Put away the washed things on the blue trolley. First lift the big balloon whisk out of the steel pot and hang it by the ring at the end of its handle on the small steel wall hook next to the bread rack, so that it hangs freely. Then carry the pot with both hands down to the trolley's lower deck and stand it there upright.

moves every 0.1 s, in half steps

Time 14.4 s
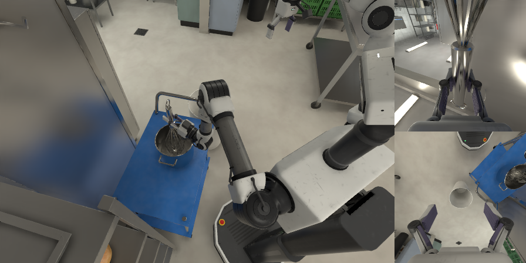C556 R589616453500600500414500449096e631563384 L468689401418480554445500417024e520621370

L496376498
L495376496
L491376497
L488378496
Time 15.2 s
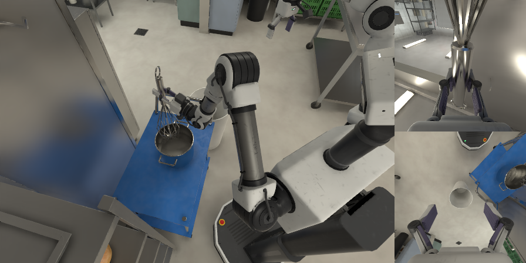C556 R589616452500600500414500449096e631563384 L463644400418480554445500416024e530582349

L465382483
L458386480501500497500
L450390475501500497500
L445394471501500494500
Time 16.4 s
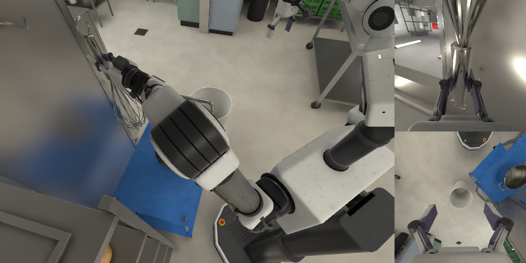C556 R589616452500600500414500449096e630563384 L425593381416490554446503416024e501564287

L419466465499498496500
L428474471499498496500
L439484483501500494500
L451488491499500496500
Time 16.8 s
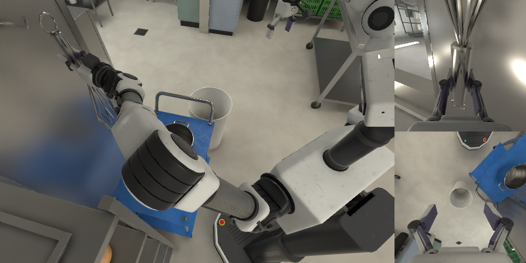C556 R589616452500600500414500449096e630563384 L410589375416493553446504416024e492569279

L472494497
hold
hold
hold
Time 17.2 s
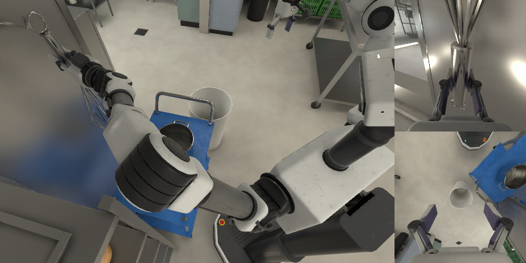C556 R589616452500600500414500449096e631563384 L405588375416493553446505416024e490571279

hold
hold
L504496499
L507496500
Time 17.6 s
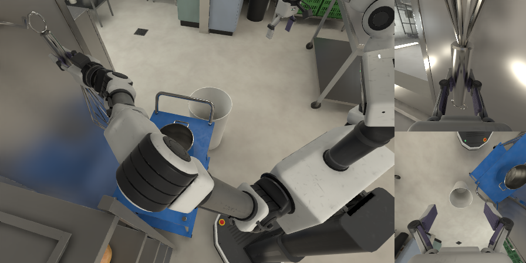C556 R589616452500600500414500449096e630563384 L405588375416494553446505416024e490571279

L510494501
hold
hold
hold
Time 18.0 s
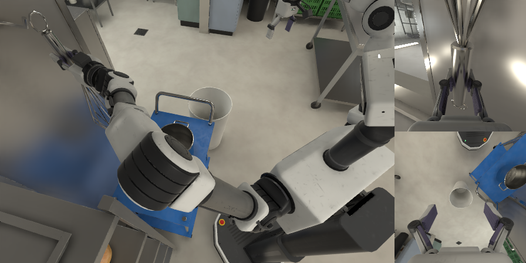C556 R589616452500600500414500449096e631563384 L406588375416494553446505416024e491570280

L503496498
L496496501
L482496502
L470496505
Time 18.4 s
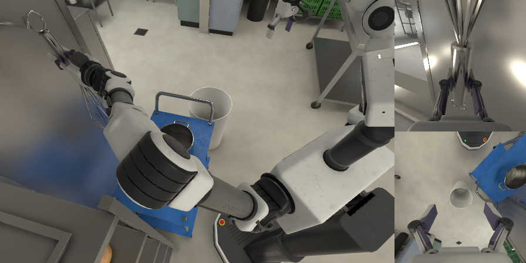C556 R589616452500600500414500449096e630563384 L404588376416494553446505416024e490571280

L466498506
L467502508
L470508505
L473512506
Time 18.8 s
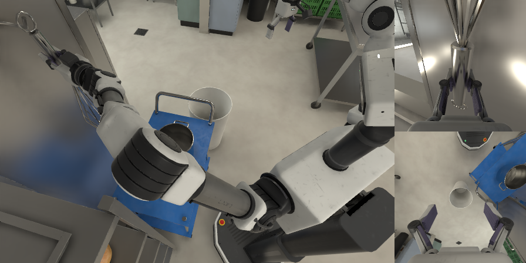C556 R589616452500600500414500449096e630563384 L396590377416494553446505416024e486574284

L474516505501500504500
L476514507503500508500
L477512505502500511500
L479508504503500512500
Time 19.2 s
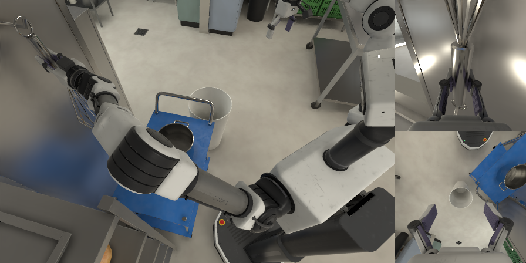C556 R589616452500600500414500449096e631563384 L390593379416488553446503416024e482578288

L483506504504500514500
L488508503503500512500
L494512502502500511500
L499510498
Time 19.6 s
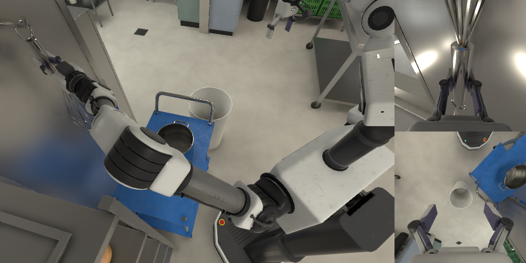C556 R589616452500600500414500449096e631563384 L387596380417480553446500416024e479581290

L502506499501500504500
hold
L504500499500500500500
hold
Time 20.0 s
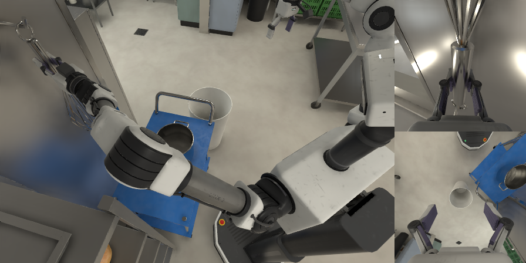C556 R589616452500600500414500449096e631563384 L387596380418480553446500416024e478582291

L502498499
hold
hold
L504498499
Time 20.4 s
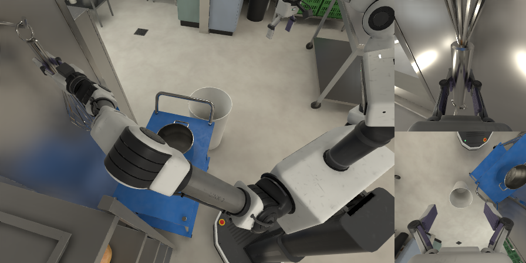C556 R589616452500600500414500449096e630563384 L387596380418479553446500416024e478582291

R503498498500500500460 L504498499500500500538
R503500498500500500460 L504498499500500500500
R504500499500500500460
hold
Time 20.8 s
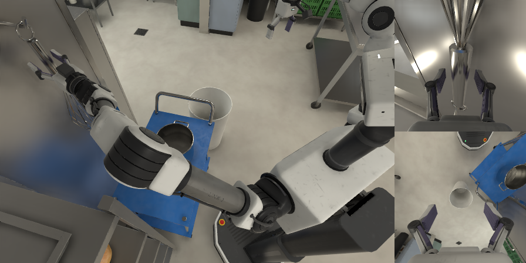C556 R589616452500600500414500449096e630563384 L387596380418480553446500416062e478582291

hold
hold
R503498498500500500462
hold
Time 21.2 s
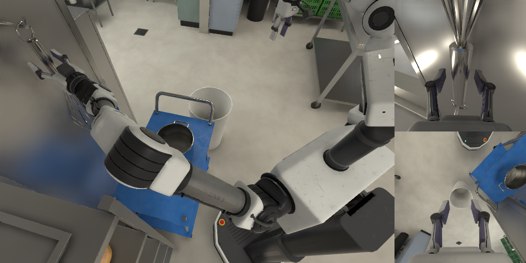C556 R589616452500600500414500449048e631563384 L387596380418480553446500416062e478582291

hold
hold
hold
L523500492497498499500
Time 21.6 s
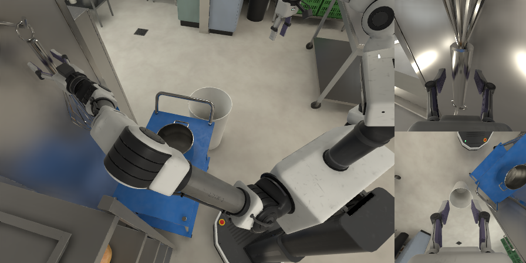C556 R589616452501600500414500449048e630563384 L387596380418480553446500416062e478582291

L547504484493494500500
L571516477487490502500
R505500497501500502500 L586526477482488505500
R487518499498500508500 L595544481476488507500
